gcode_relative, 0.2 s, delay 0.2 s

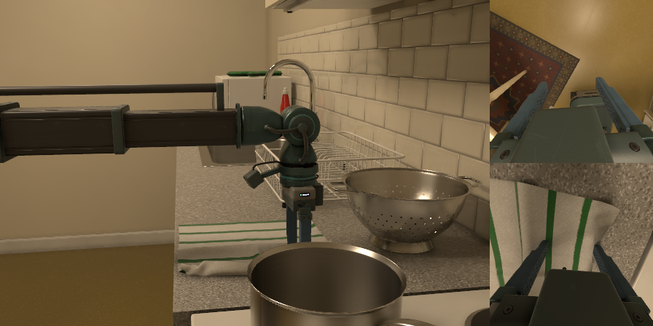R -2 -898 14, -2 -1 -100, -100 -1 2, 74. L 793 170 14, 0 0 -100, 0 -100 0, 80. Camera -757 -702 361, 97 -13 -22, -14 -99 -1

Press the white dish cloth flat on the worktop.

T1 G91 G1 X-1.6 Y0.1 Z-0.2 A0.0 B0.0 C0.0 S80.0
T2 G91 G1 X0.0 Y-0.1 Z0.0
